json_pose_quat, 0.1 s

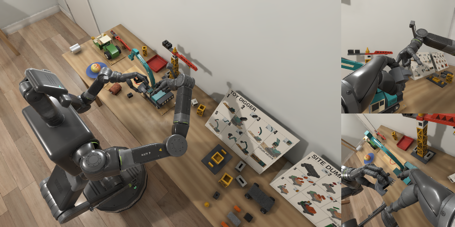R 487 -27 256, -73 42 -54, 67 56 -48, 94, tips 15 -8 124, 24 101 126, 6 102 125, -10 40 66, -21 39 59. L 448 35 245, 20 -82 -54, -85 13 -51, 39, tips 15 -20 124, 24 -74 125, 7 -74 125, -10 -42 56, -22 -41 52. Base. Camera 115 -568 1138, 33 37 -87, 75 -67 0
{"right": {"position": [0.487, -0.027, 0.256], "rotation": [0.479, -0.469, -0.742, 0.023], "gripper": 0.094, "thumb": [0.015, -0.008, 0.124], "index": [0.024, 0.101, 0.126], "middle": [0.006, 0.102, 0.125], "ring": [-0.010, 0.040, 0.066], "little": [-0.021, 0.039, 0.059]}, "left": {"position": [0.448, 0.035, 0.245], "rotation": [0.162, 0.482, -0.734, 0.450], "gripper": 0.039, "thumb": [0.015, -0.020, 0.124], "index": [0.024, -0.074, 0.125], "middle": [0.007, -0.074, 0.125], "ring": [-0.010, -0.042, 0.056], "little": [-0.022, -0.041, 0.052]}, "base": [0.000, 0.000, 0.000]}

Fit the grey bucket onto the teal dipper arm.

{"right": {"position": [0.474, -0.019, 0.259], "rotation": [0.410, -0.463, -0.786, 0.004], "gripper": 0.078, "thumb": [0.015, 0.003, 0.124], "index": [0.024, 0.091, 0.126], "middle": [0.006, 0.091, 0.125], "little": [-0.021, 0.038, 0.059]}, "left": {"position": [0.451, 0.086, 0.256], "rotation": [0.213, 0.504, -0.709, 0.444], "gripper": 0.024, "thumb": [0.017, -0.040, 0.119], "index": [0.023, -0.063, 0.123], "middle": [0.006, -0.063, 0.122], "little": [-0.021, -0.040, 0.052]}}
